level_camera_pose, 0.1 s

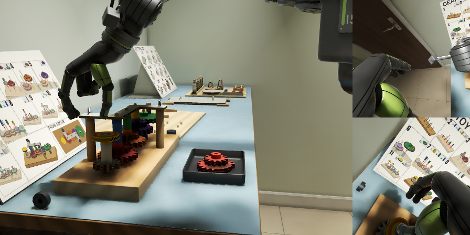R -168 132 687, 1 100 1, -98 0 19, 45, tips 15 17 124, 24 77 125, 6 77 125, -10 40 66, -21 39 59. L 32 -164 588, 0 100 0, 93 0 36, 96, tips 15 12 123, 21 -106 124, 4 -106 125, -13 -107 122, -28 -104 102. Base. Camera 1108, 0 20 98, 100 0 0
R458533422501600501402500519045t500500500i500500500m500500500r500500500l500500500 L508459397500600500593500536096t500500500i500500500m500500500r500500500l500500500 B500500500

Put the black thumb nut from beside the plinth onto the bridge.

R454539411500600500402500518045m500501500
